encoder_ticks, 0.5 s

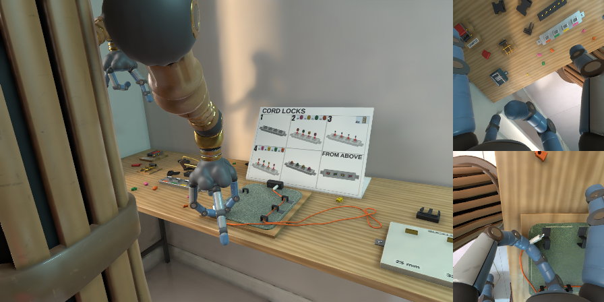R joints 1 -18 -17 86 -5 -65 76, 352 -108 16, 5 3 -100, 51 -86 0, 0, tips 0 -11 163, 132 0 168, 0 6 163, -132 0 168. L joints 8 9 4 106 -1 -115 78, 578 342 344, 0 0 -100, 0 -100 0, 195, tips 0 110 179, 144 0 159, 0 -110 179, 26 0 114. Torso joints 726. Base. Camera -325 -431 419, 89 36 -27, 36 -93 -8
2059,1845,1859,3026,1994,1303,2908,0,0,-11,163,132,0,168,0,6,163,-132,0,168,2140,2155,2091,3252,2041,737,2935,195,0,110,179,144,0,159,0,-110,179,26,0,114,726,0,0,2048

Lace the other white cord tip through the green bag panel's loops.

2059,1853,1855,3016,1995,1306,2912,0,0,-9,162,132,0,168,0,3,161,-132,0,169,2140,2155,2091,3252,2041,737,2935,195,0,110,179,146,0,158,0,-110,179,26,0,114,726,0,0,2048
